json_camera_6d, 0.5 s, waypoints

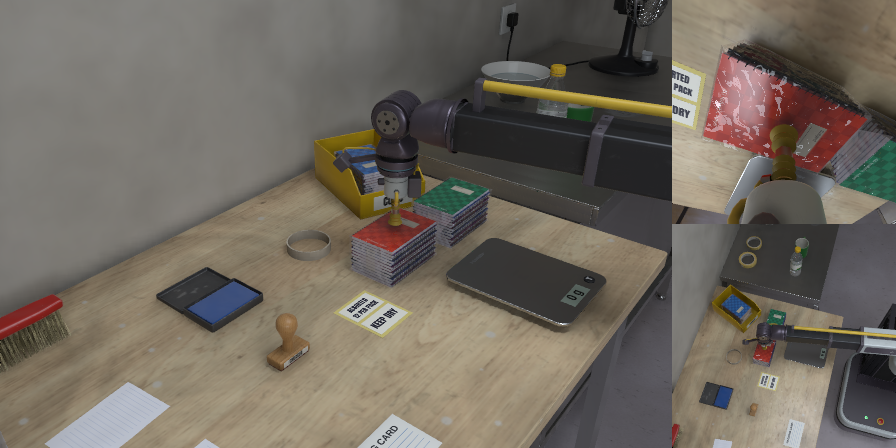R 102 -3 1129, 2 87 49, 3 -49 87, 0. Camera 636, -2 -87 -49
{"arm": {"position": [0.102, -0.003, 1.129], "rotation": [-0.999, 0.007, 0.037, 0.028, -0.491, 0.870], "gripper": 0.000}}

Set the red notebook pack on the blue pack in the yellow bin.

{"arm": {"position": [0.102, 0.010, 1.136], "rotation": [-0.999, 0.007, 0.036, 0.028, -0.492, 0.870], "gripper": 0.000}}
